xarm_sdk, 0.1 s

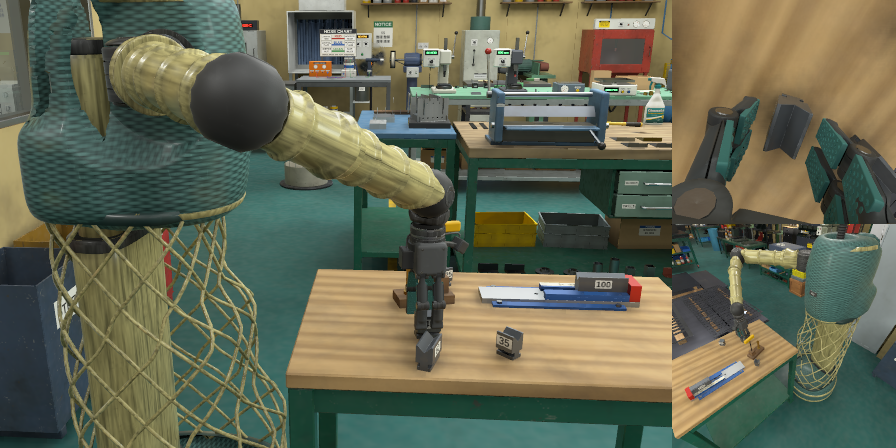R 607 -255 48, -1 0 -100, 29 -96 0, 58. Base. Camera 632 -1389 563, -16 94 -29, 99 17 -1
arm.set_servo_cartesian([606.7, -254.8, 47.7, -180.0, 0.4, 16.8])
arm.set_gripper_position(439)
base.move(0.0, 0.0, 0.0)

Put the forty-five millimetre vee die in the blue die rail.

arm.set_servo_cartesian([606.9, -254.4, 42.3, -180.0, 0.4, 16.8])
